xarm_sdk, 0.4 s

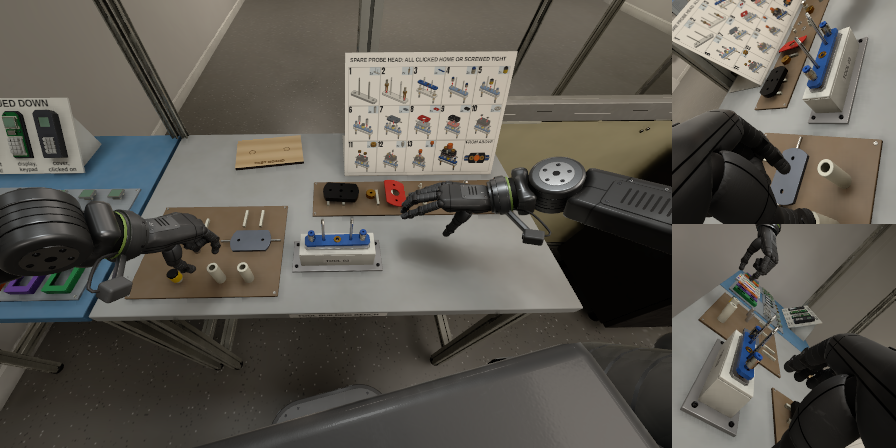R 389 -260 115, 16 39 -91, 36 83 42, 81, tips 13 -10 103, 18 89 104, 3 90 105, -11 90 102, -24 88 86. L 394 152 134, 1 -1 -100, -60 80 -1, 20, tips 12 -17 105, 13 -62 106, 5 -36 62, -8 -34 55, -18 -33 50. Base. Head -13 53. Camera 124 -17 535, 58 -13 -80, -23 -97 0
right.set_servo_cartesian([389.0, -260.2, 115.3, 154.9, -0.2, 156.8])
right.set_gripper_position(850)
right.move_thumb(12.6, -10.4, 103.3)
right.move_index(17.7, 89.0, 104.2)
right.move_middle(3.3, 89.7, 105.3)
right.move_ring(-10.5, 89.9, 102.2)
right.move_little(-23.6, 87.9, 85.7)
left.set_servo_cartesian([394.3, 152.0, 134.4, -179.4, 0.0, -143.1])
left.set_gripper_position(212)
left.move_thumb(12.4, -16.6, 104.7)
left.move_index(12.5, -62.1, 105.6)
left.move_middle(5.1, -36.3, 62.3)
left.move_ring(-8.0, -33.7, 55.5)
left.move_little(-18.1, -32.7, 50.2)
base.move(0.0, 0.0, 0.0)
head.move(-13.1, 53.4)

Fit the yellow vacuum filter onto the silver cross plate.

right.set_servo_cartesian([389.0, -260.3, 114.8, 155.0, -0.2, 156.8])
right.move_thumb(12.5, -10.3, 103.3)
right.move_index(17.8, 89.0, 104.3)
left.set_servo_cartesian([421.3, 242.6, 87.0, -179.9, 0.2, -140.2])
left.set_gripper_position(214)
left.move_index(12.6, -62.0, 105.4)
left.move_middle(4.7, -36.6, 62.0)
left.move_little(-17.9, -32.7, 49.6)
base.move(0.1, 0.0, 0.0)
head.move(-13.0, 53.3)
